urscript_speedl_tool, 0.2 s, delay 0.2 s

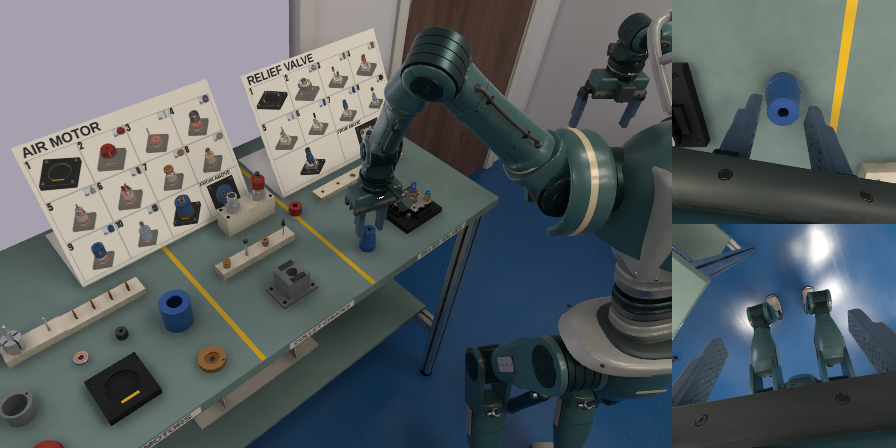R 623 678 1052, 0 100 0, 99 0 11, 110. L 118 859 875, 0 100 0, -89 0 -46, 40. Base. Camera 920, 4 70 72, 100 -5 0

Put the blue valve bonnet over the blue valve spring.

speedl(in_tool([0.000, 0.000, 0.000, 0.00, 0.00, 0.00]), a=5) # right
rq_move(0) # right
speedl(in_tool([0.000, 0.000, 0.000, 0.00, 0.00, 0.00]), a=5) # left
rq_move(255) # left
set_base([0.000, 0.000, 0.00])
